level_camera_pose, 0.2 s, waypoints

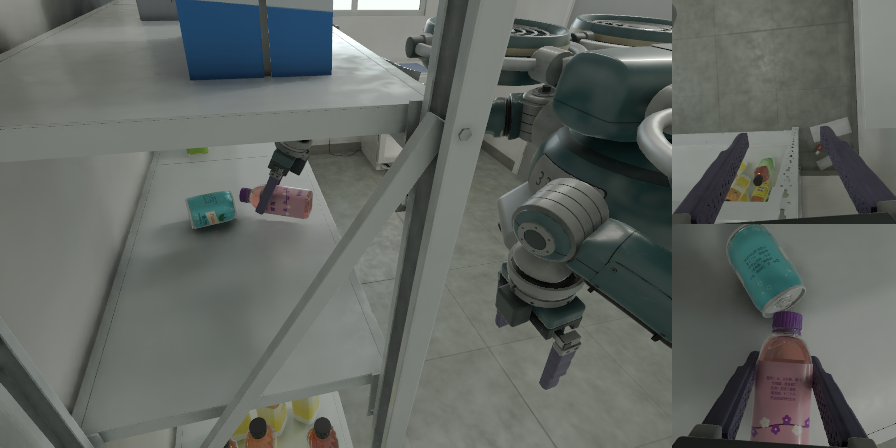R -137 427 685, -41 91 6, 17 2 99, 52. L 252 404 307, 23 96 14, 28 7 -96, 80. Camera 1677, 2 58 82, 100 -3 0
R466607421459591506517502599052 L563601327523596514528507404080

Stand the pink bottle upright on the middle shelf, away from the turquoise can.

R466606421459591506517501599042
